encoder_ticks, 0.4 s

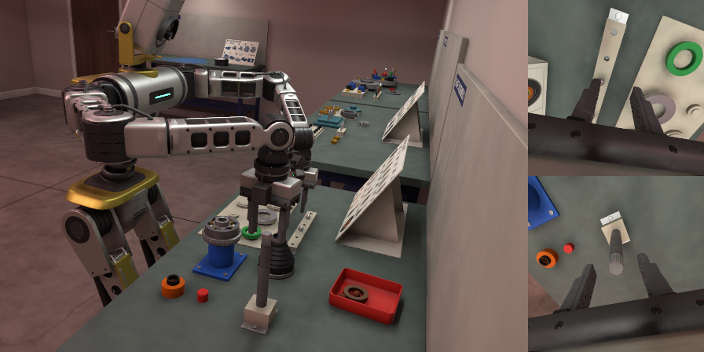R joints 93 45 -90 81 -88 92 -44, 518 -266 218, 0 0 -100, 98 -18 0, 56. L joints 93 27 -111 88 -86 70 -27, 478 118 106, 0 0 -100, -100 -7 0, 40. Torso joints 411. Base. Camera 745 -1009 632, -29 89 -35, 94 33 7
3104,2564,1021,2973,1044,3092,1549,56,3102,2357,785,3044,1065,2850,1745,40,411,0,0,2048

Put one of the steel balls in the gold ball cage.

3104,2564,1020,2973,1044,3092,1548,56,3046,2372,773,2969,1045,2809,1620,40,412,0,0,2048
